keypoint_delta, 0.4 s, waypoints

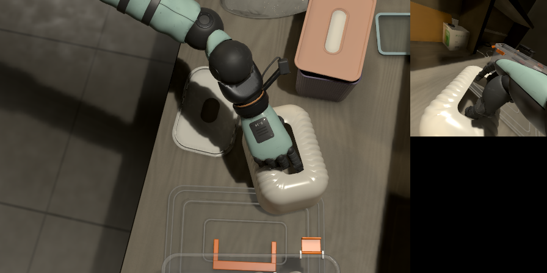R 147 1217 396, 29 96 -3, 33 -13 -94, 46, tips 17 4 124, 24 85 126, 5 44 74, -11 40 66, -27 38 59. Camera 1312, -1 94 33, 100 1 0

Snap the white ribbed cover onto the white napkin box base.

R498506501495502514506497484t499489500i501514500m500500501r500500501l500500501
